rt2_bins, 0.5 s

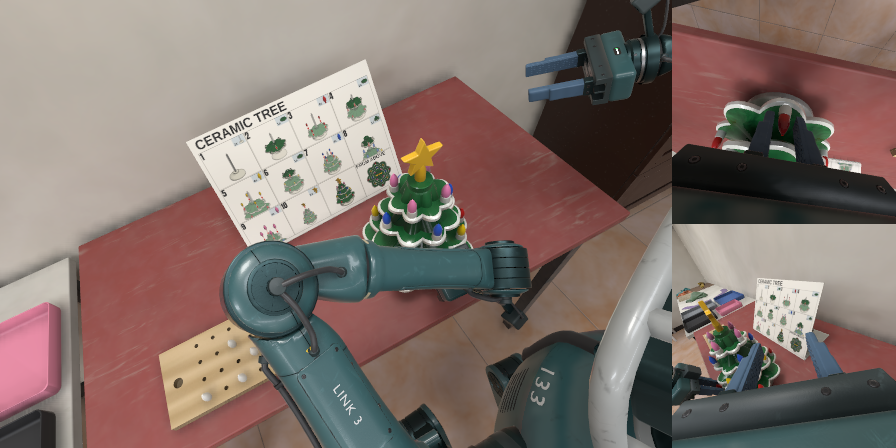R 484 -246 1112, 59 76 -26, 79 -61 0, 56. L 338 2 890, 43 -2 -90, 4 100 0, 26. Base. Camera 128 231 1518, 56 -13 -82, -43 -89 -15

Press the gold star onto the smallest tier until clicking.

0 128 128 128 128 128 128 126 119 129 140 128 128 128 194 128 128 128
